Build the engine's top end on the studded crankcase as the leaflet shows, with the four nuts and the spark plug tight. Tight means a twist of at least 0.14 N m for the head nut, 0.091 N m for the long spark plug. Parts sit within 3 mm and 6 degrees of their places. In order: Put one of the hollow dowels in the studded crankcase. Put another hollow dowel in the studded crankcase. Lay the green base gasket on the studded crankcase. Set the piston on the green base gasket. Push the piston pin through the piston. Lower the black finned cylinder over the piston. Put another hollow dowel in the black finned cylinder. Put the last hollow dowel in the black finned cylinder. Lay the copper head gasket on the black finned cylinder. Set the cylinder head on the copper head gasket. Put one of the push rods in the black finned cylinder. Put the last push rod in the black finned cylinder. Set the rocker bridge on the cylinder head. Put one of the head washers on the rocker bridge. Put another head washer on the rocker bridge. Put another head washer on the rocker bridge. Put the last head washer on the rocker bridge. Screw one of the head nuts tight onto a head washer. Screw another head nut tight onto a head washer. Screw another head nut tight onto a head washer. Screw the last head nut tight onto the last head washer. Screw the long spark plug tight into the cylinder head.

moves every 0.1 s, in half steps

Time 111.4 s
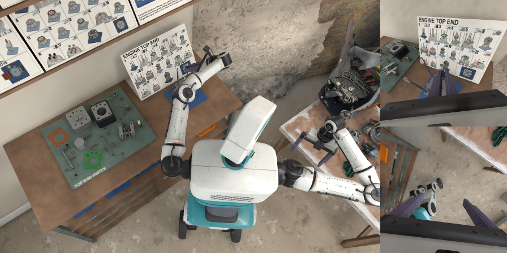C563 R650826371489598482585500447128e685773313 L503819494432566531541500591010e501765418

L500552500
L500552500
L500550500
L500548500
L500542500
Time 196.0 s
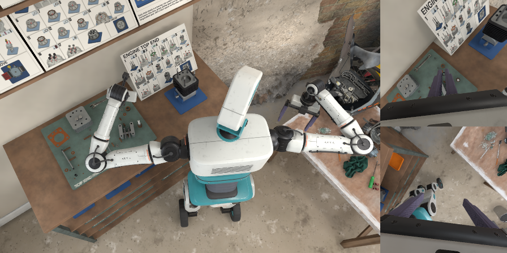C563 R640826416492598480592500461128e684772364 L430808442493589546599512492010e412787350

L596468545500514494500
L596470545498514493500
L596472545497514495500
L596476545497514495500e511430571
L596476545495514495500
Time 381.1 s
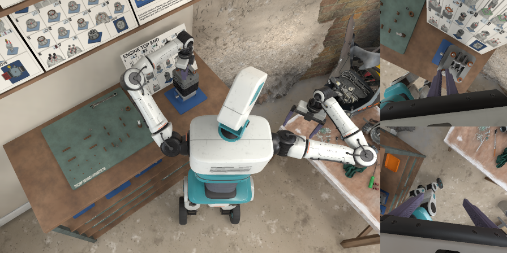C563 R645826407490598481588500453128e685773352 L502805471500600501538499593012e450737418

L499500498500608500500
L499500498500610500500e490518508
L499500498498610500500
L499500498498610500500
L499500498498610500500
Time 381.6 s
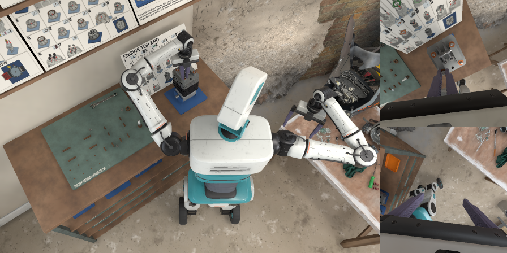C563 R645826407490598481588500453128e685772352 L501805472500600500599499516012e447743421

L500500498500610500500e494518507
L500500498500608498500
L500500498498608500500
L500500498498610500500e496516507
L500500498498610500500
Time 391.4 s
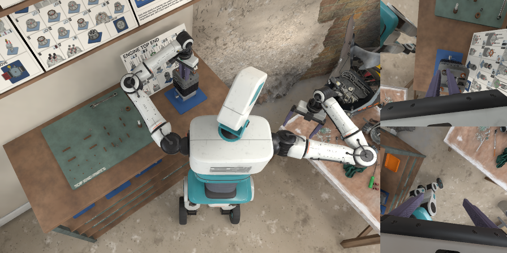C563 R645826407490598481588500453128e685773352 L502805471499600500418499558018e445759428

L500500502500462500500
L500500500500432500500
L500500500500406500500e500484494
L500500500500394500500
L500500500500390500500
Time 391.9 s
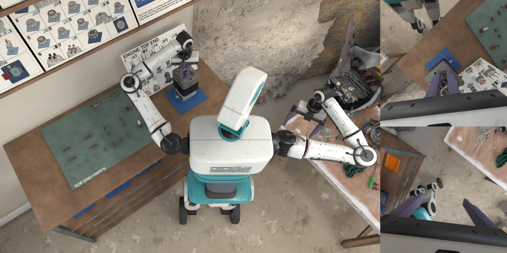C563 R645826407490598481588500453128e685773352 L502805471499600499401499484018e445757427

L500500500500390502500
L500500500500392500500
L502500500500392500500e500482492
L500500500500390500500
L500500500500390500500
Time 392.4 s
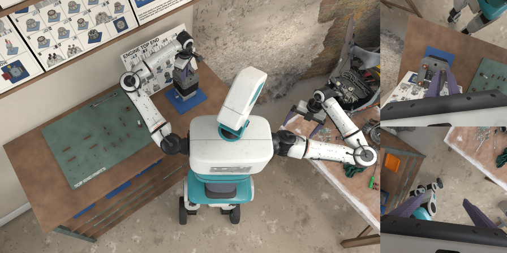C563 R645826407490598481588500453128e685772352 L502805472500600498463498407018e445753425

L500500500500392500500
L500500500500392500500e502482492
L500500500500390500500
L500500500502390500500
L500500500500392500500
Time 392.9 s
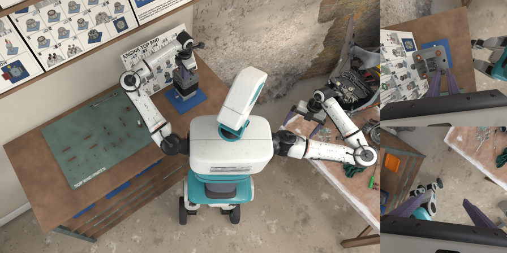C563 R645826407490598481588500453128e685772352 L502805472501600499560499420018e445749423

L500498500500392500500e504480491
L500498500500390502500
L500498500500390500500
L500500500500392500500
L500500500500392500500e507476489
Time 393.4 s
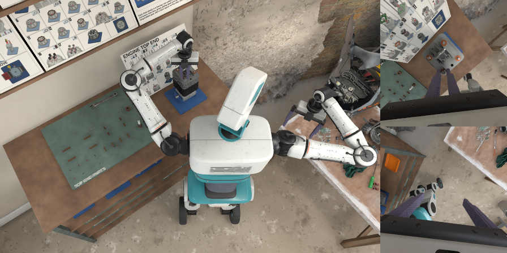C563 R645826407490598481588500453128e685773352 L501805471501600500599499510018e446745421

L500500500500390500500
L500500500500390502500
L500502500500392502500
L500500500502392500500
L500500498500396500500e510476486
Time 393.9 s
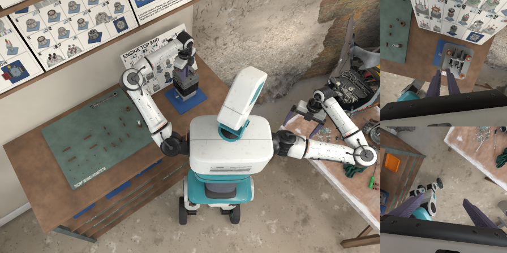C563 R645826407490598481588500453128e685772352 L501805471500600501543499590018e448739419

L500500500500420500500
L500500502500448500500
L500500500500476500500
hold
L500500500500500500500
L500500500500500500482
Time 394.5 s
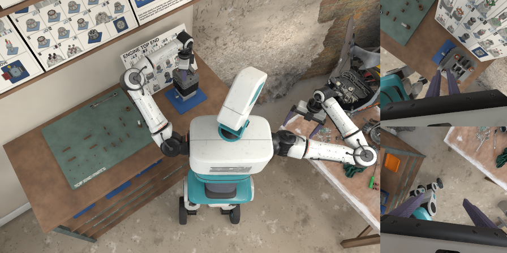C563 R645826407490598481588500453128e685773352 L502805471500600501511499599018e450736417

hold
hold
hold
hold
hold
L499500498498502501500
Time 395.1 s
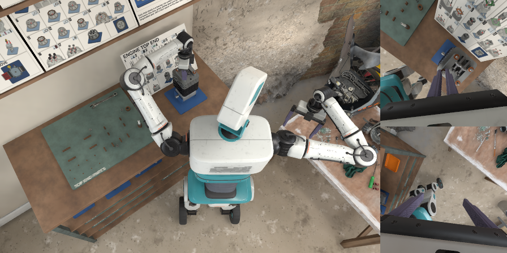C563 R645826407490598481588500453128e685773352 L502805471500600501511499599012e450736417

L499500498498516501500
L499500498500536500500
L499500498500568500500
L499500498500596500500
L499500498498608500500
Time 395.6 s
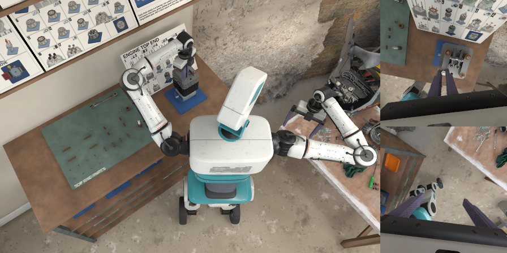C563 R645826407490598481588500453128e685773352 L501805471500600501564499577012e448739419

L499500498498610500500e494518509
L500500498500610500500
L500500498500610500500
L499500498500608500500
L499500498498608500500
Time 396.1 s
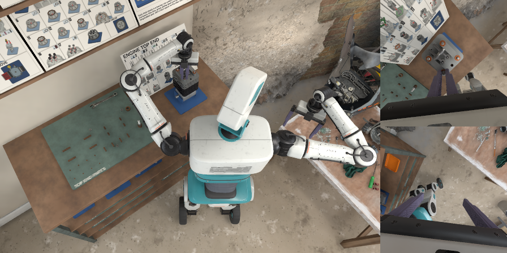C563 R645826407490598481588500453128e685773352 L501805472501600501599499485012e446745421

L500500498498610500500e496514507
L500500498498610500500
L500498498500610500500
L500498498498608500500
L500498498498608500500
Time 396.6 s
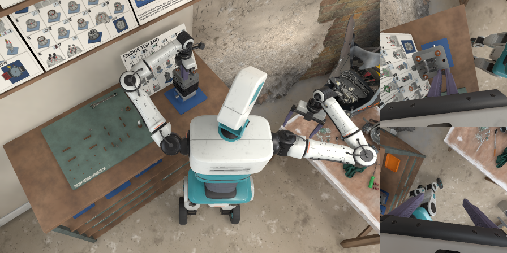C563 R645826407490598481588500453128e685773352 L501805472500600499538499408012e445749424

L500498498498610500500e499512506
L500498498499610498500
L500498498499608498500
L500498498500608500500
L501498496500610500500e501510504
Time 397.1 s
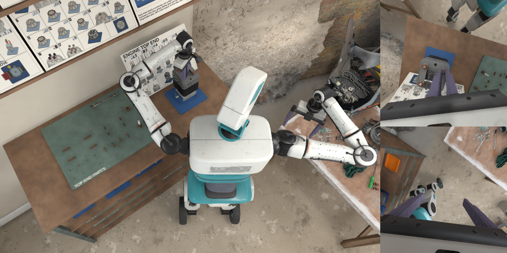C563 R645826407490598481588500453128e685772352 L502806472500600499441499420012e445754426

L501498496500610500500
L501498496498610500500
L501498496498610500500
L501498496498608500500e502510507
L501498496500608500500
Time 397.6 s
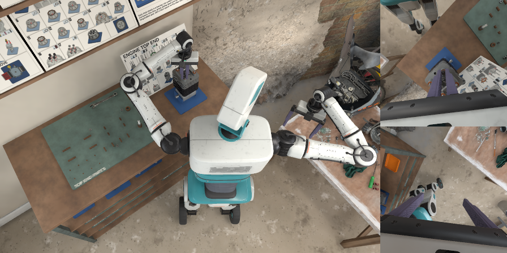C563 R645826408490598481588500453128e685773352 L502806472499600500400499509012e445758427

L501498496500604500500
L499498496500580502500
L499498496500552502515
L499498496498526500506
L499498498498508500500
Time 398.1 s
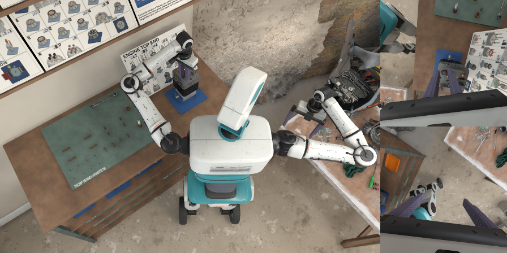C563 R645826407490598481588500453128e685773352 L502805471499600500419499559027e445760428

L500500500
hold
hold
hold
hold
L500500500500484500500e499490496
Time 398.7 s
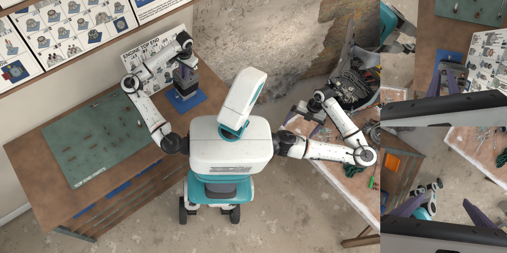C563 R645826407490598481588500453128e685773352 L502805471499600500419499559018e445760428

L500500500500462500500
L500498500500432500500
L500500500500406500500
L500500500500394502500
L500500500500390502500e501484494
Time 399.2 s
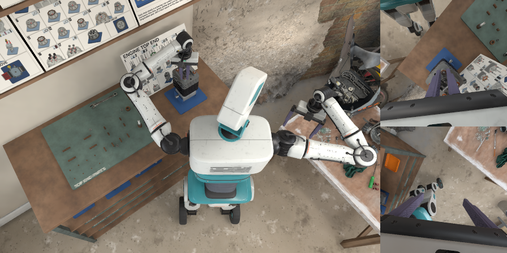C563 R645826407490598481588500453128e685773352 L502806471499600499400499495018e445757427

L502500500500390500500
L500500500500390500500
L500500500500390500500
L500500498500392500500e500482492
L500500498502392500500
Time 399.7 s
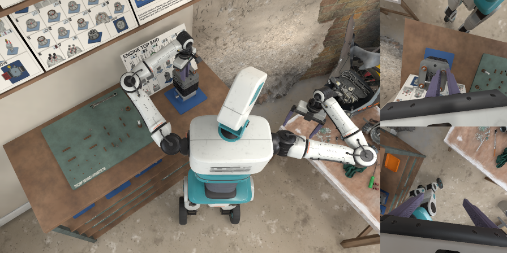C563 R645826407490598481588500453128e685773352 L502806472500600498453498412018e445753425

L500498500502390500500
L500500500500390500500
L500500500500392500500e502482492
L500500500500392500500
L500500500500390500500
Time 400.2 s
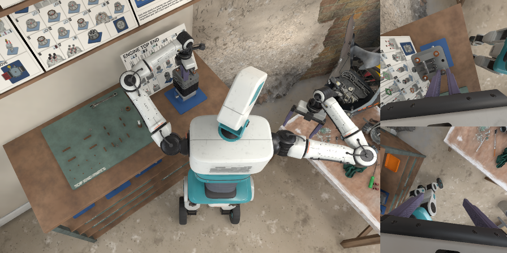C563 R645826407490598481588500453128e685772352 L502805472501600499552499414018e445749424

L500500500500390500500e502482490
L498500500500392500500
L500500500500392500500
L500500500500390500500
L500500500502390500500e507476489
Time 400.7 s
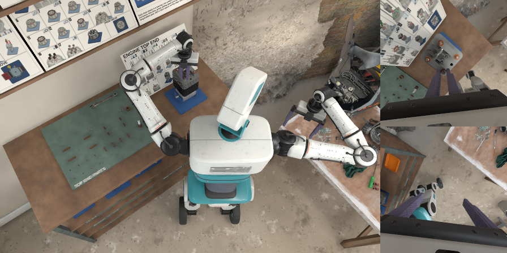C563 R645826407490598481588500453128e685773352 L501806471501600500600499501018e446745421

L500500500500392502500
L500498500500392500500
L500500502500392500500
L500500500500390500500e511476488
L500498500500396502500
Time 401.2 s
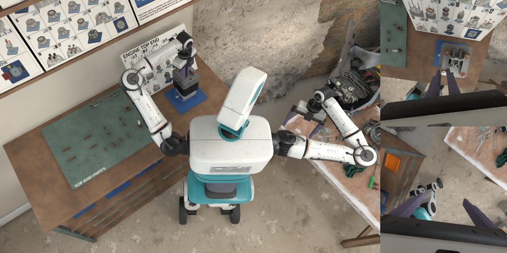C563 R645826407490598481588500453128e685773352 L501806471500600501551499586018e448739419

L500498500500420500500
L500500500500448500500
L498500500500476500500
L500500500500494500500
hold
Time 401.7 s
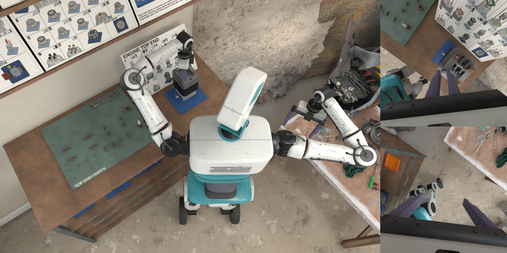C563 R645826407490598481588500453128e685773352 L501805471500600501511499599018e450736417

L500500500500500500482
hold
hold
hold
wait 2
L500500498500504500500
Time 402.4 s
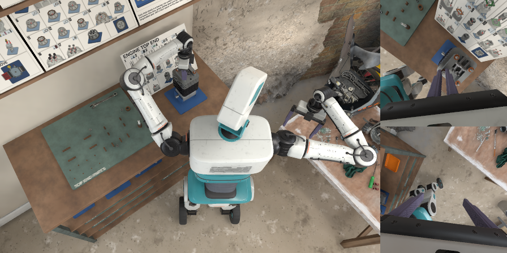C563 R645826407490598481588500453128e685773352 L501805471500600501511499599012e450736417

L500500498500518500500
L500500498500536500500
L500500498498564500500
L500500498498590500500
L500500498500602500500e494516509
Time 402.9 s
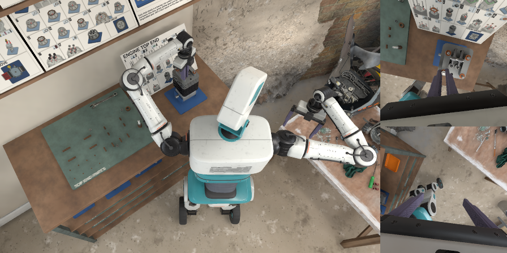C563 R645826407490598481588500453128e685773352 L501805471500600501562499578012e448740419

L500500498500604500500
L500500498500602500500
L500502498500602500500
L500502498498604500500
L500502498498604500500e496514507
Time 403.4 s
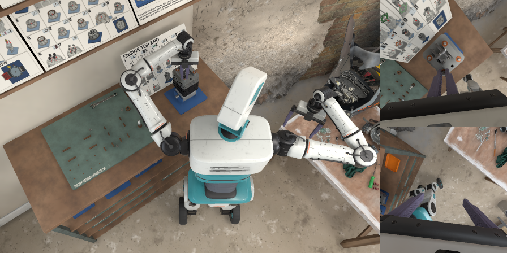C563 R645826407490598481588500453128e685773352 L501805472501600500600499493012e446745421

L500502498500604500500
L500500498500604500500
L499500498498604500500
L499500498498602500500
L499500498498602500500e499512506
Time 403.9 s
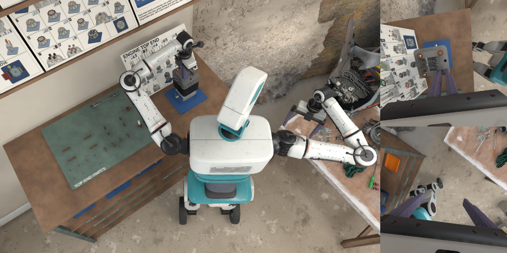C563 R645826407490598481588500453128e685772352 L501805472501600499550499413012e445749424

L500500498500604500500
L500500498500604500500
L500500498498604500500
L500500498498602500500
L500500498500602500500e501508504
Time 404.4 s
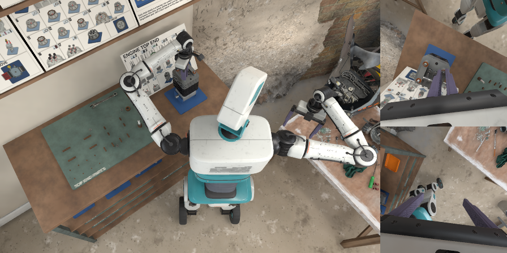C563 R645826407490598481588500453128e685772352 L502806472500600499456499410012e445754425

L500500498500604500500
L500500498500604500500
L500500498498604500500
L500500498498604500500
L500500498500604500500e501508504
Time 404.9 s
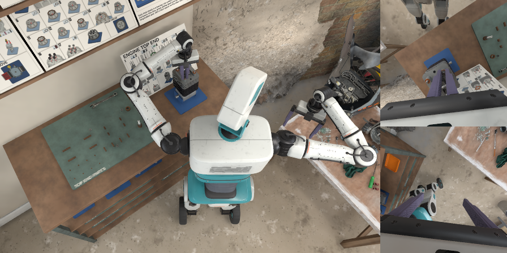C563 R645826407490598481588500453128e685773352 L502806472499600499401499486012e445757427

L500500498500598500500
L500500498500576500500
L500502498500550500514
L500502498500524500506
L500502498498508500500
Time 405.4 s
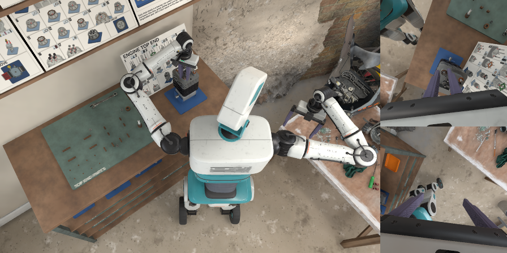C563 R645826407490598481588500453128e685773352 L502806471499600500407499537026e445759427

hold
hold
hold
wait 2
L500500500502484500500
L500500500502462500500
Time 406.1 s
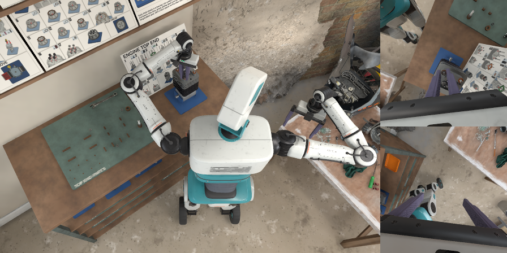C563 R645826407490598481588500453128e685773352 L502806471499600500404499529018e445759428

L500500500500436500500e501488496
L500500500498416500500
L500500500500408500500
L500500500500406500500
L500500500500404500500e501484494
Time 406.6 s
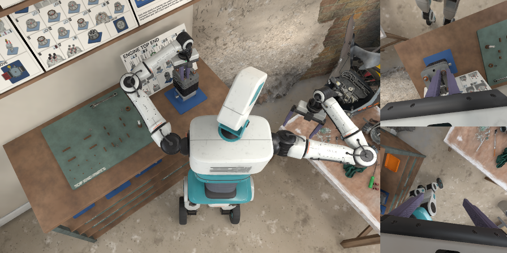C563 R645826407490598481588500453128e685773352 L502806472499600499413499451018e445757426

L500498500500404500500
L500498500500406500500
L500500500500406500500
L500500500500404500500
L500500500500408500500e500484492
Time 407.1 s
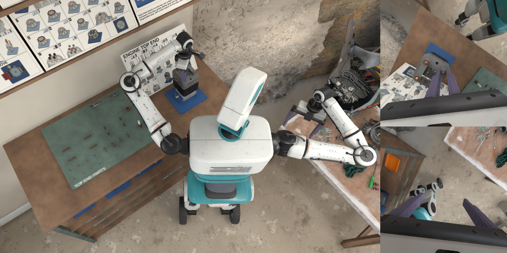C563 R645826407490598481588500453128e685773352 L502806472500600498484498401018e445753425

L500500500500428500500
L500500500500452500500
L500500500500476500500
hold
hold
L500500500500500500482
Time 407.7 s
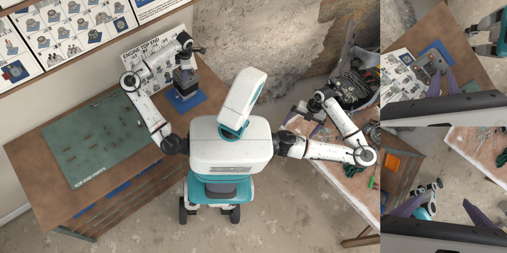C563 R645826407490598481588500453128e685773352 L502806472501600499515498401018e445751424

hold
hold
hold
hold
hold
L500500498500516500500
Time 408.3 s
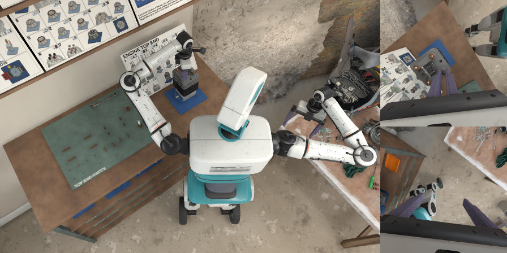C563 R645826407490598481588500453128e685773352 L502806472501600499514499401012e445751424

L500500498500532500500
L499500498500538500500
L499500498500538500500
L499500498498538500500
L500500498498538500500
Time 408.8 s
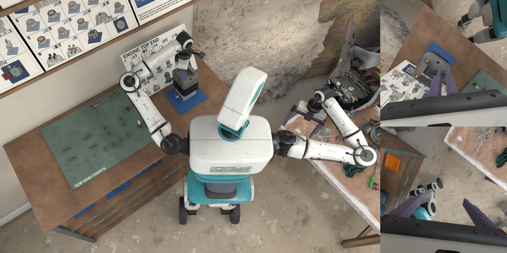C563 R645826407490598481588500453128e685773352 L502806472501600499479499402012e445753425

L500500498500538500500
L500500498500538500500
L499500498500538502500e500498500
L500500498500538502500
L500500498500538500500
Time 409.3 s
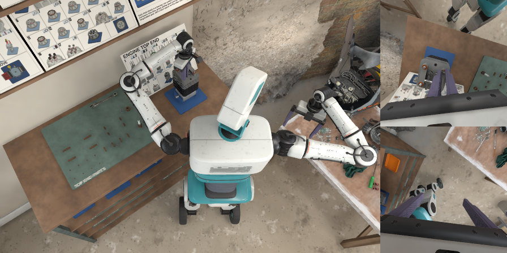C563 R645826407490598481588500453128e685772352 L502806472500600499447499415012e445754425

L500500498498536500500
L500500498498526500500
L500500498500518500500
L500500498500514500500
L500500498500514500500
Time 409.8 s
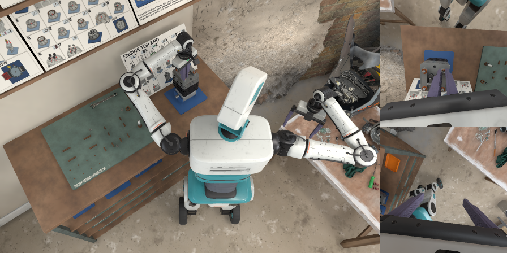C563 R645826407490598481588500453128e685772352 L502806472499600499431499428012e445755426

L500500500500498500500
hold
hold
L500500500500500500500
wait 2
L500500500500508500500
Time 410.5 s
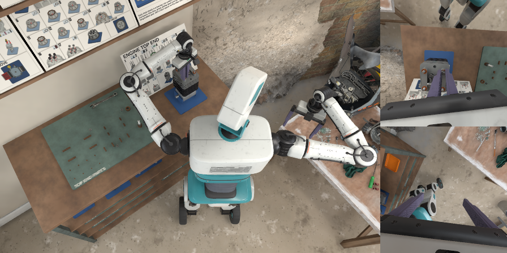C563 R645826407490598481588500453128e685772352 L502806472500600499432499427012e445755426

L500500500500518500500
L500500500500522500500
L500500500500520500500
L500500500500518500500
L500500500500516500500
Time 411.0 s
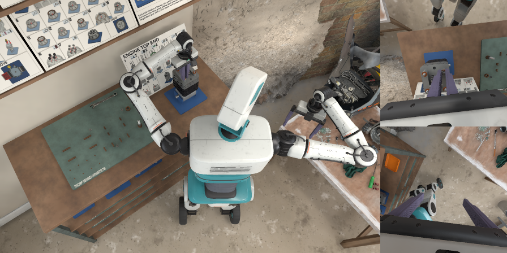C563 R645826407490598481588500453128e685772352 L502806472499600499420499439012e445756426

L502500500500512500500
L502500500500508500500
L502500500500506500500
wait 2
L500498500500502500515
L500498500500502500508
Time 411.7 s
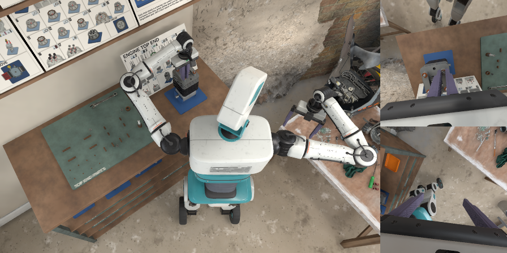C563 R645826407490598481588500453128e685772352 L502806472499600499417499444012e445756426

hold
L500494500
L500478500
L500464500
L502462500
hold
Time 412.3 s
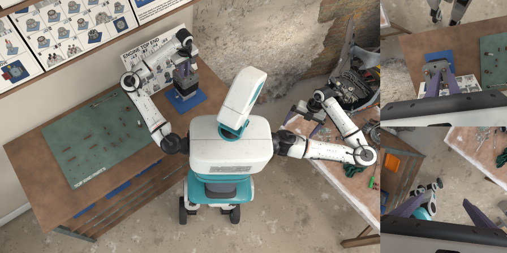C563 R645826407490598481588500453128e685772352 L502800472500600500417499444020e446754426

L500502500
hold
hold
hold
hold
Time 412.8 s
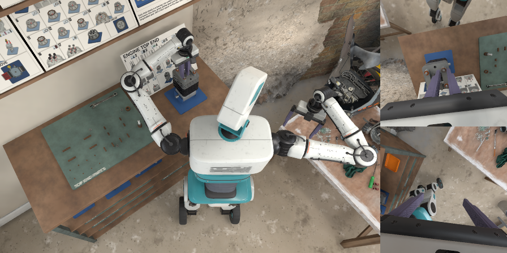C563 R645826407490598481588500453128e685772352 L502801472499600499417499444020e446754426

hold
L492482498502496500500e495480486
L478468497504492499500e488468474
L450480494511482499500e461484459
L424504491515474500500e437510447
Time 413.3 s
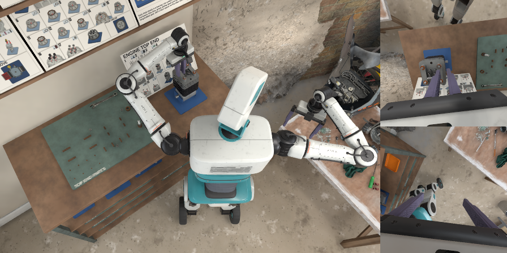C563 R645826407490598481588500453128e685772352 L495797471499600505423502436020e442750421

L412518488516470500500e429524439
L411524486516468500503e432530435
L409532485515468500500e438536435
L406540489510468501505e444540434
L404548488508466500500
